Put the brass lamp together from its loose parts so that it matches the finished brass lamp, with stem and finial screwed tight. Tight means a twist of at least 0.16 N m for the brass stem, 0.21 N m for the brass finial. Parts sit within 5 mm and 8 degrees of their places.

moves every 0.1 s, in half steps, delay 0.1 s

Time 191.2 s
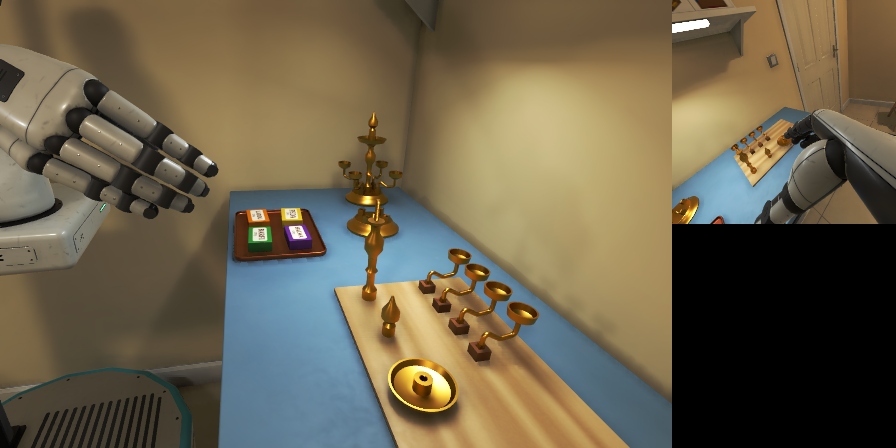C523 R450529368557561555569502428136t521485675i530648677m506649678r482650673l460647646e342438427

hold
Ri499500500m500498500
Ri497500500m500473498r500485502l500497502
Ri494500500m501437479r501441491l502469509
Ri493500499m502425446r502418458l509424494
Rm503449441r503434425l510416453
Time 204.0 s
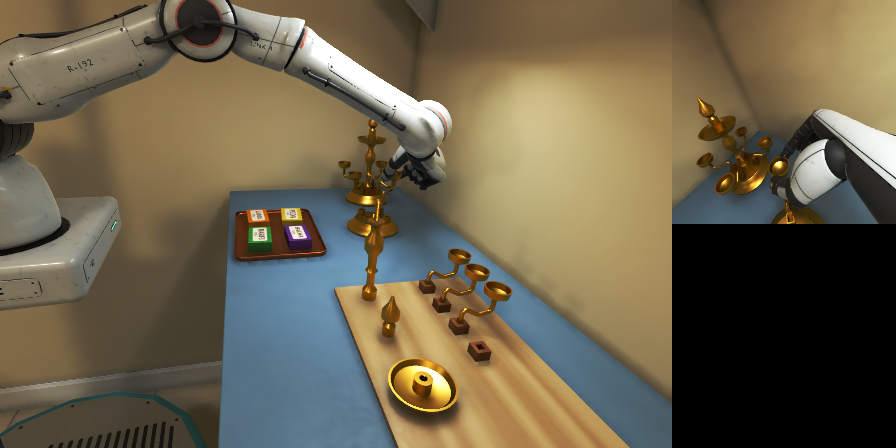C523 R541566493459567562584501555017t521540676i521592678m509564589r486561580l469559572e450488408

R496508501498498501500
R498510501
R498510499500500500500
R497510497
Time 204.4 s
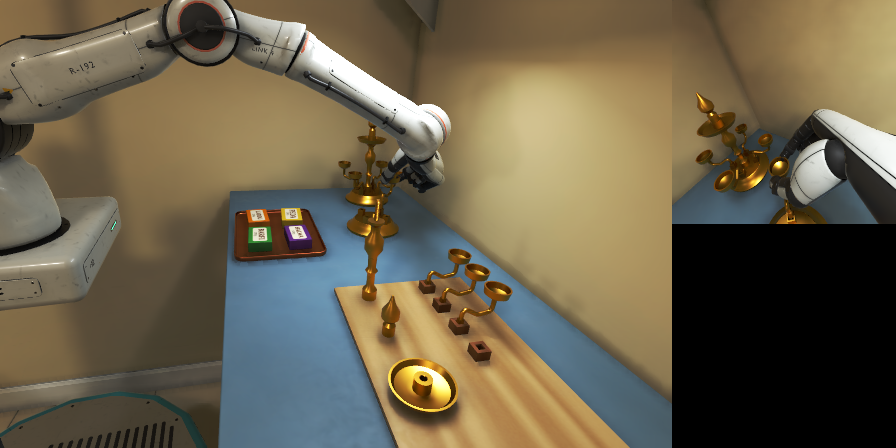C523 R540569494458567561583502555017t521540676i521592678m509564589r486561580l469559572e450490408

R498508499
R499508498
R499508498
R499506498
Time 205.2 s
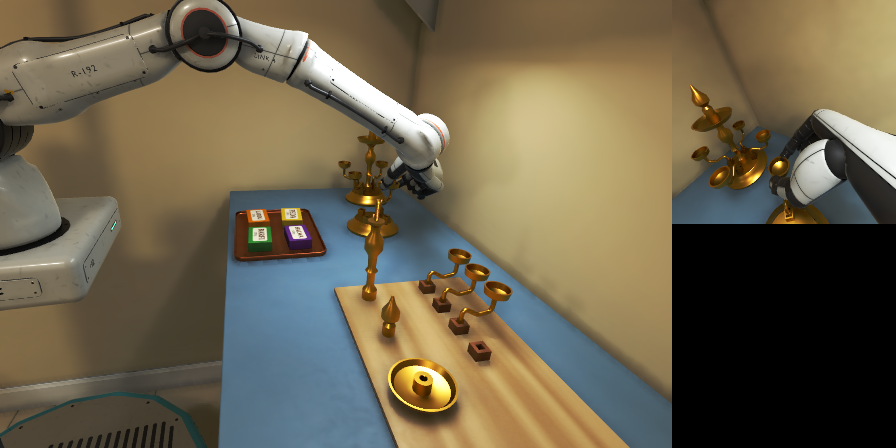C523 R541572494458567561583502555017t522540676i521592678m509564589r486561580l469559572e451492409

hold
Rt501517495i503483495
Rt500506499i501494499
Rt500499500i500501500
Rt500498500i500501500
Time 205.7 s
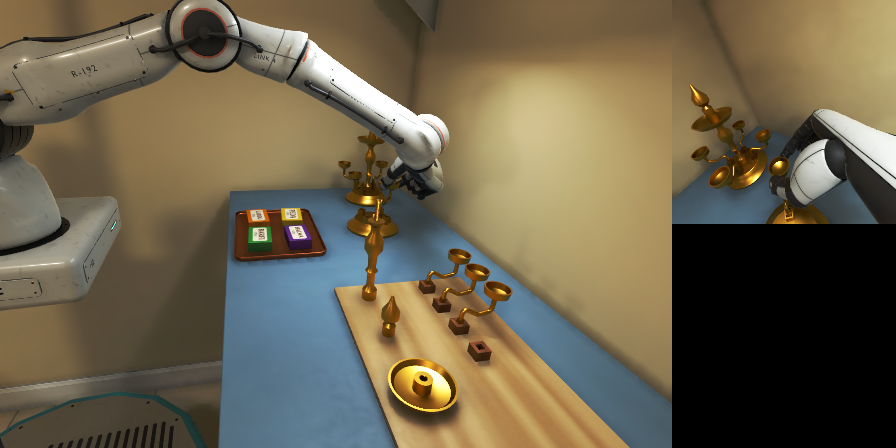C523 R541573494458567561583502555017t522540676i521593678m509564589r486561580l469559572e451492409

Rt500498500i500501500
Rt500498500i500501500
Rt500495500i500505500m500499502r500499502l500499502
Rt499490500i500512499m500499508r500496504
Rt499491500i500510499m500499508r500498508l501497507
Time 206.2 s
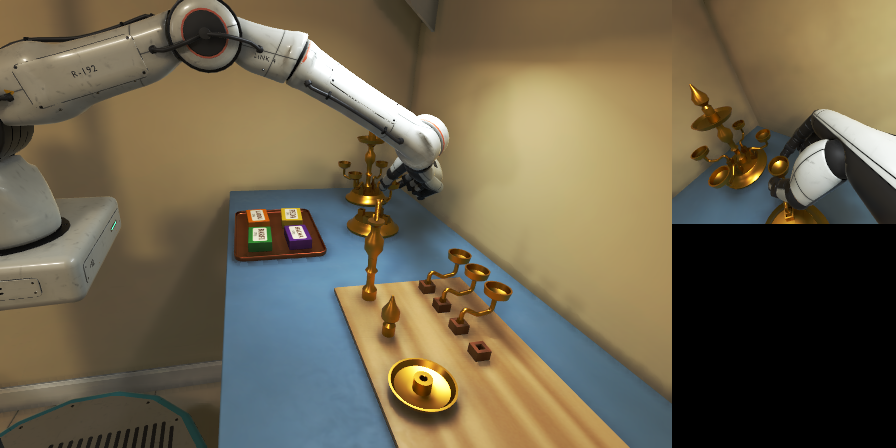C523 R540573494458567561583502555025t522535676i521599678m509563590r486559581l469559573e451492409

Ri500505500m500500509r500499506l501499504
Rm499500508r500500504l502497505
Rm499499507r500500503l501498504
R499494498m500500503r500500503
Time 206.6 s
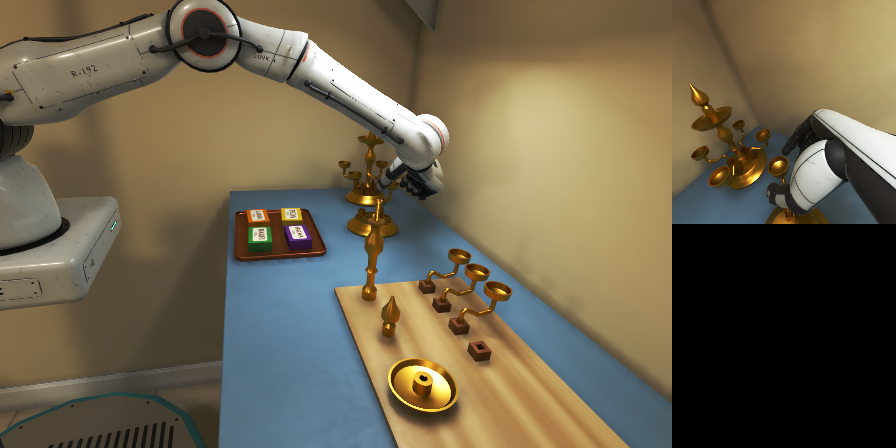C523 R540573494458567561583502555036t521528676i521606678m509563601r486557588l470556579e451492409

R503478491m500500502r500500503l500500502
R508462479r500500503l500500502
R511460461499504498500r500500503l500501502
R513468446498508499500
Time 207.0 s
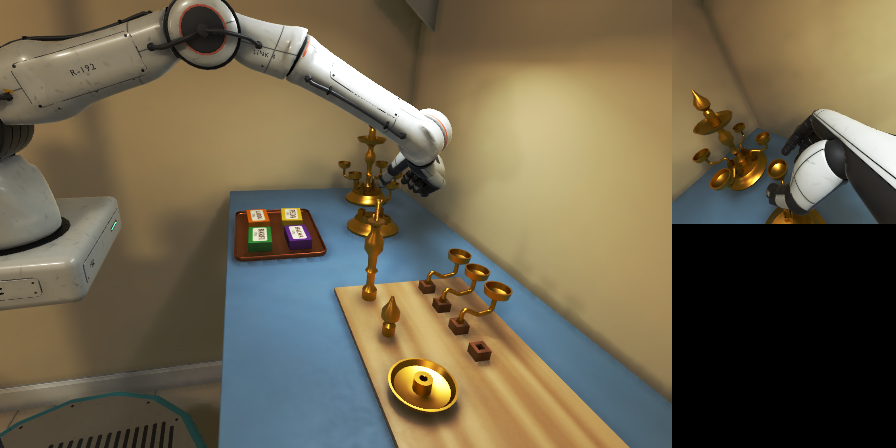C523 R542569492458567561584502555036t521527676i521607678m509562605r486557592l470555583e451490407

R519478423496514501500
R527484400496516501500
R526486390496518501500
R524488393496518499500
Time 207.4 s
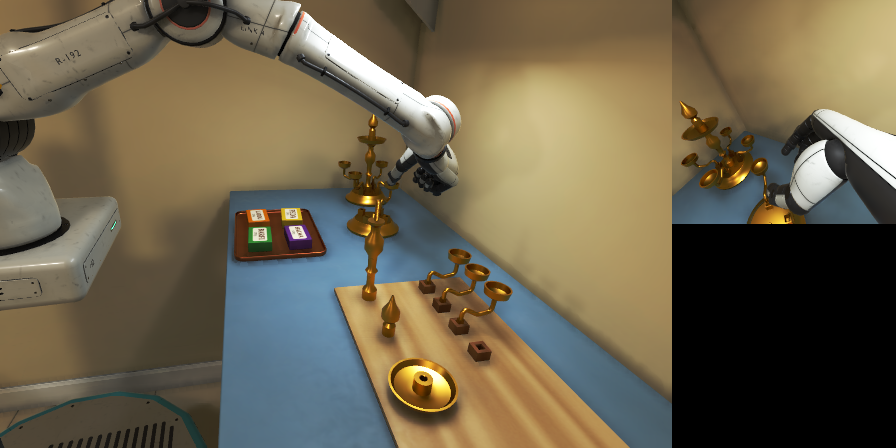C523 R547564473466569564589503545036t521527676i521607678m509562605r486557594l469555584e448481398

R519492394496516499500
R517496390496514499500
R514494387496516499500
R512494392496516501500
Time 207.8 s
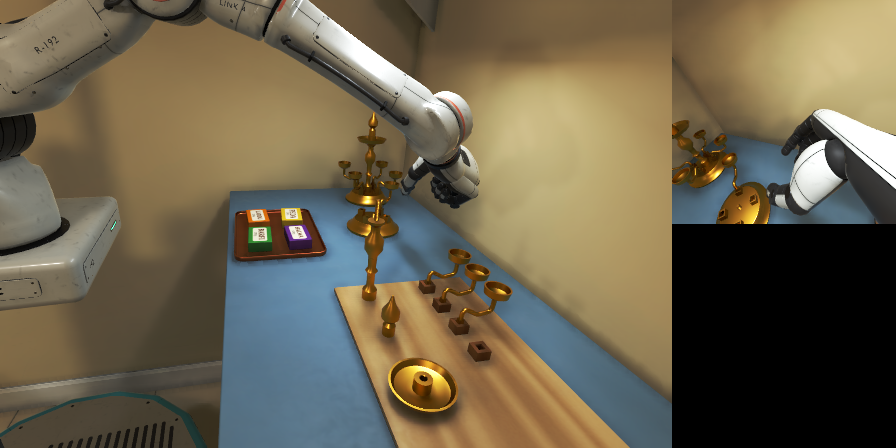C523 R552562449475571566595503533036t521527676i521607678m509562605r486557594l469555584e445475388

R512492394496516501500
R516496393494516500500
R516494393494516500500
R517496395496516499500
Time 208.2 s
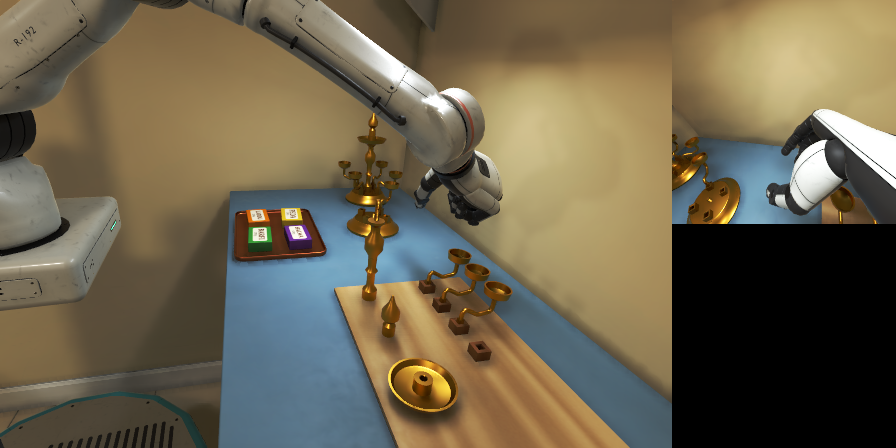C523 R555562428483572567598504521036t521527676i521607678m509562605r486557594l469555584e443473382

R516494391496518499500
R514494392496518499500
R514492392496518499500
R516494393496520499500
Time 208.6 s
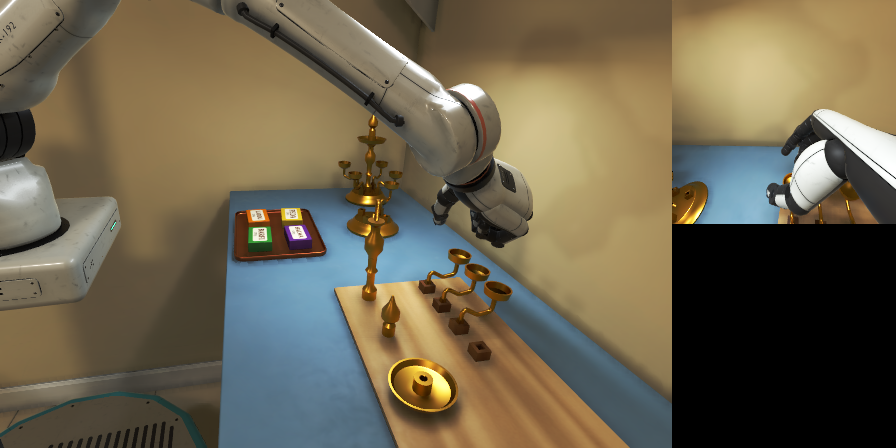C523 R559561402493574567600504506036t521527676i521607678m509562605r486557594l469555584e440471371

R516494393496522499500
R513496396496522499500
R510500407494520500500
R509504424496518499500
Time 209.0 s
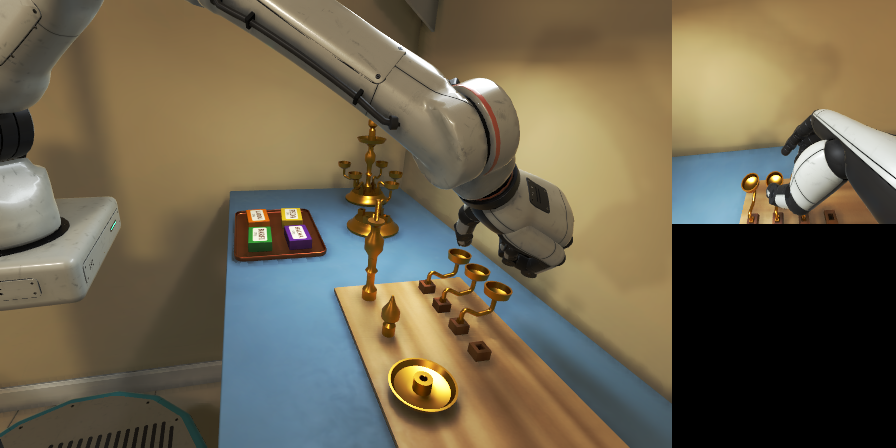C523 R564560379504576565599504490036t521527676i521607678m509562605r486557594l469555584e439472364

R507518460496512499500
R504530493
R500522508
hold
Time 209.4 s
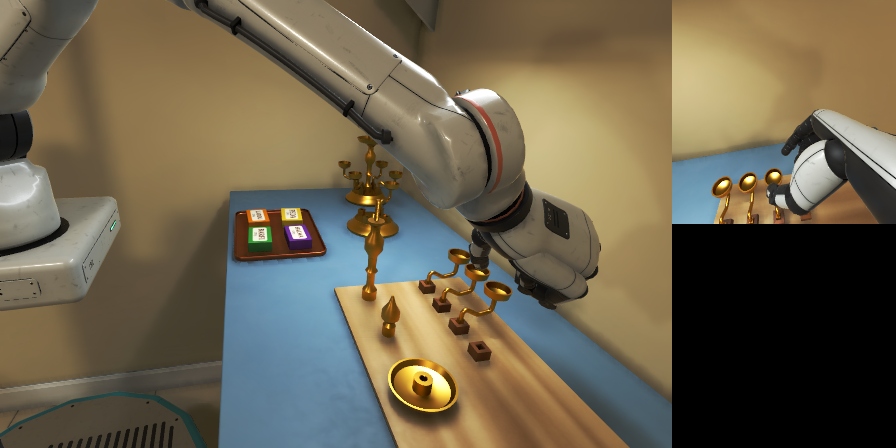C523 R565564371508577563598504483036t521527676i521607678m509562605r486557594l469555584e439473363

R497494503500502500500
R497496503
hold
hold
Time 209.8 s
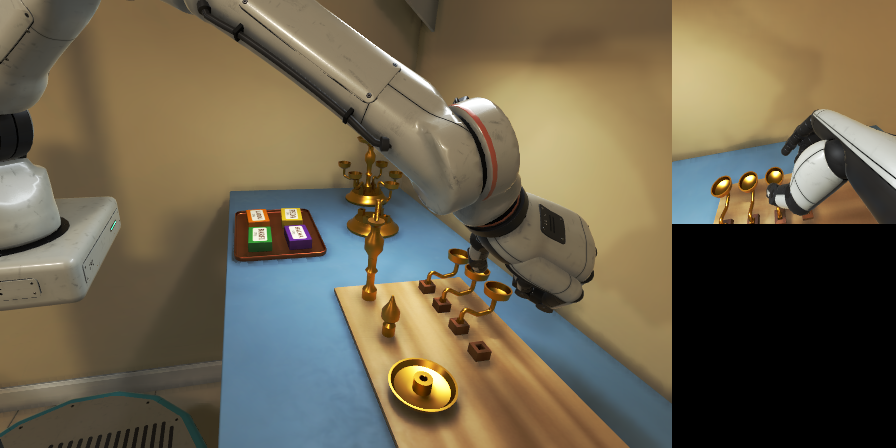C523 R565565372508577563598504482036t521527676i521607678m509562605r486557594l469555584e439473363

R498498501
R497506505
R496522514
R496534520
R499538517499500498500
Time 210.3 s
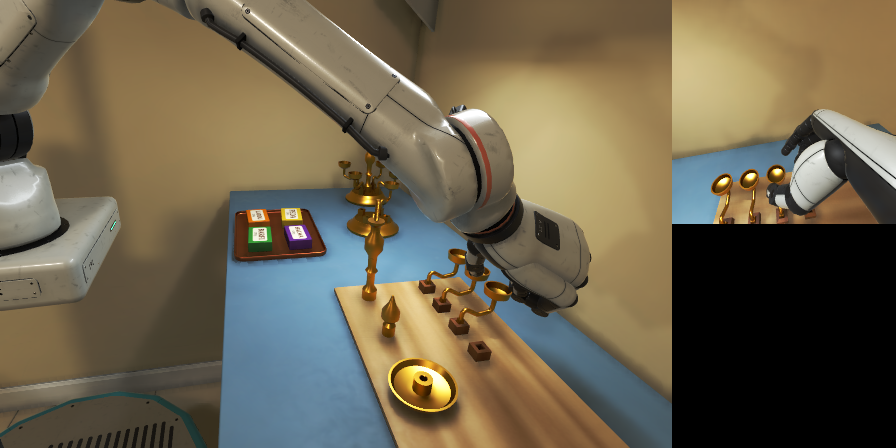C523 R565569373508577563598504482036t521527676i521607678m509562605r486557594l469555584e440474363

R500536513
R499532511
R500520506
hold
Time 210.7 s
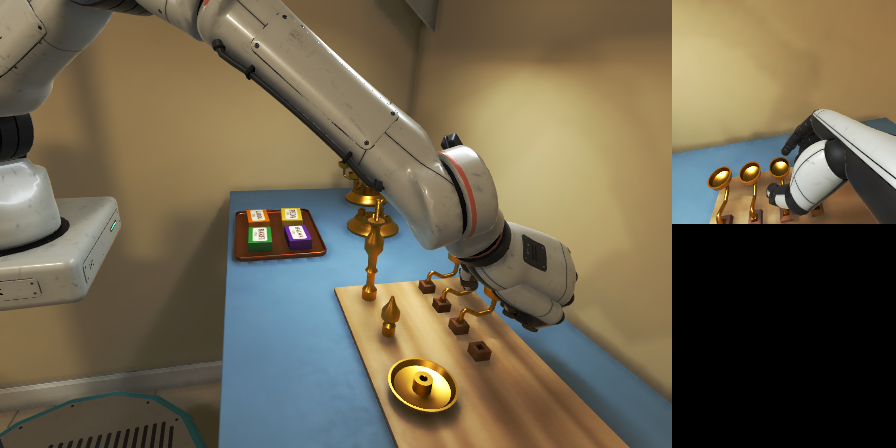C523 R566576376508577563598504483036t521527676i521607678m509562605r486557594l469555584e442477364

hold
hold
hold
R497498503
hold
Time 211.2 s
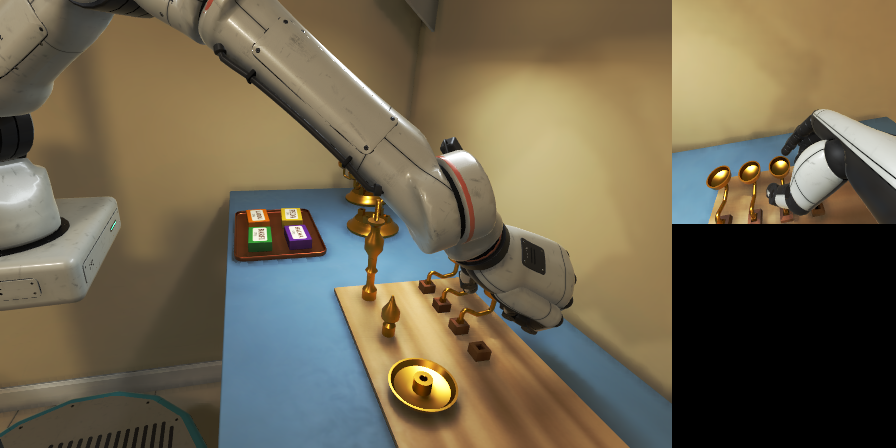C523 R566577376509577563598503482036t521527676i521607678m509562605r486557594l469555584e443477364

R497498503
hold
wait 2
Rt500505500i500494500
hold
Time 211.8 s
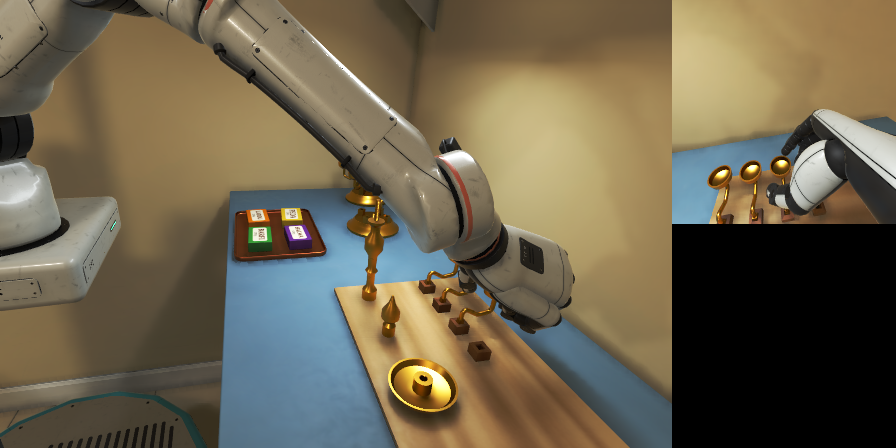C523 R566577376509577563598503482036t521527676i521606678m509562605r486557594l469555584e443477364

Rt500505500i500494500
Rt500504500i500494500
Ri499494500
Rt500503500i499494500
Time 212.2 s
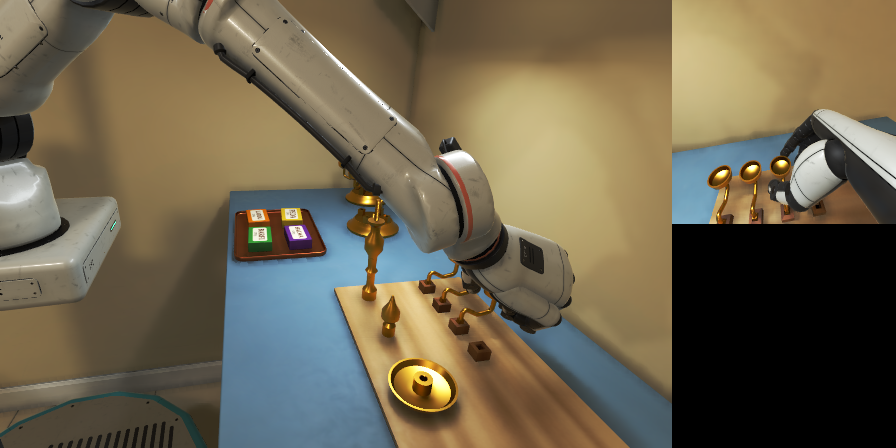C523 R566577376509577563598503482024t521534676i522598678m509562605r486557594l469555584e443477364

Rt500504500i500497499
Rt500504500i500499499
Rt500504500
Rt500504500
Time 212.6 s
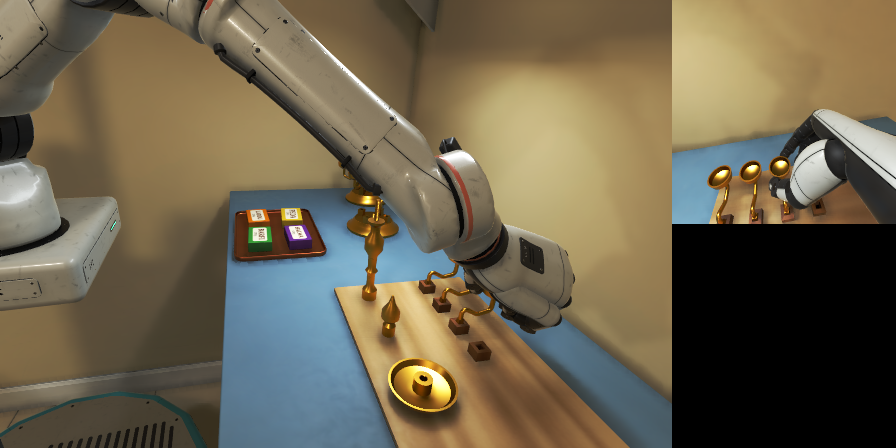C523 R566577376509577563598503482020t521538677i522596678m509562605r486557594l469555584e443477364

Rt500504500i500501500
Rt500502499i500497499
Rt501510497i501488497m500500497r500500497l501500498
Rt502518495i503480495m500499495r500500496l501501496
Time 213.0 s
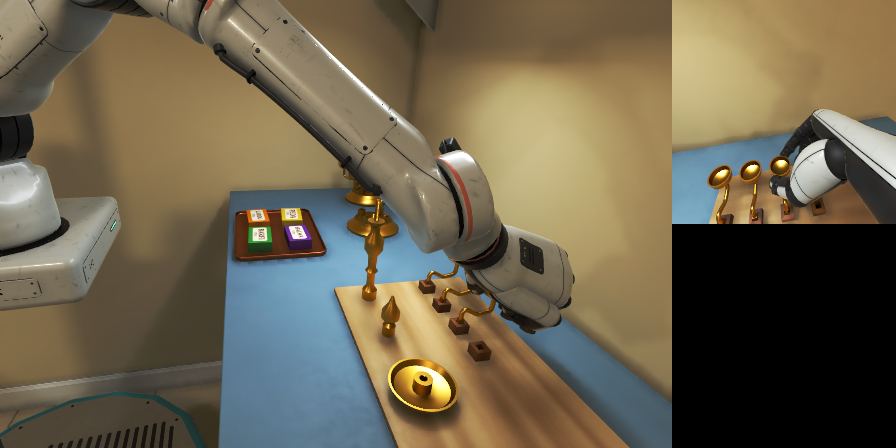C523 R565577376509577563598503482017t521541676i522595677m509562604r486557593l470555584e443477364

R498486501t502521494i503479494r500500496
R497470503i503481495m500500495r500500496l501501496
R497458503i502481495m500500496r500500496l501501497
R497456503m500500496r500501496l501501497
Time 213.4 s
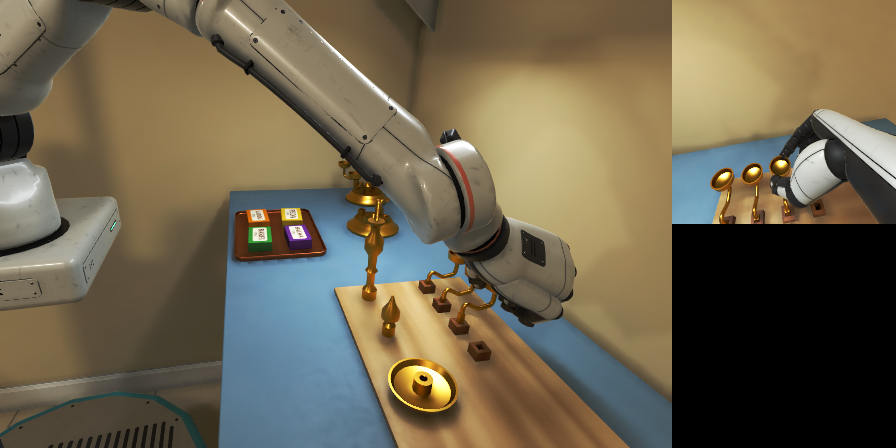C523 R565574377509577563598503482015t521542676i522594677m509562599r486557588l470557579e442476365

R496458516499506504500m500500496r500501496l500501497
R495460539497514509500m500500496r499501496l500501497
R494462564495522510500m500500496r499501496l500501497
R493466581493528511500m500501496r499501497l500501497
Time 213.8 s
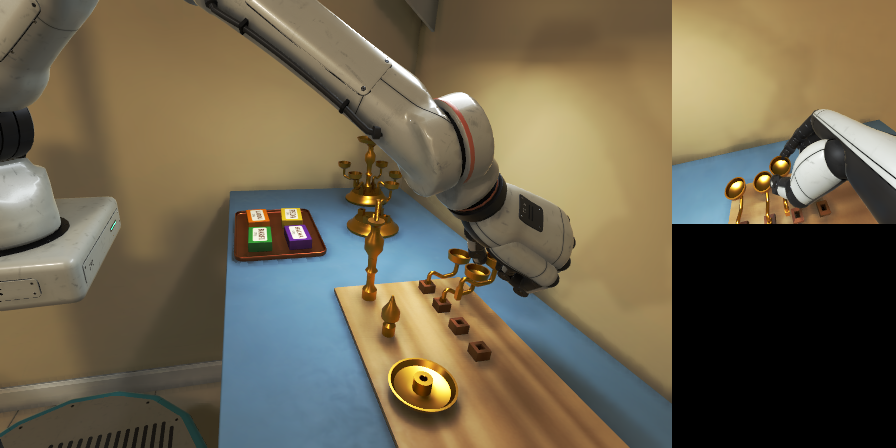C523 R565564384511578561596508472015t521542676i522594677m509562593r486558582l470559574e437467371

R490468586494528508500
R488472585495524506500m500502498r500502498l500501499
R487476581495520506500
R490482578497516503500
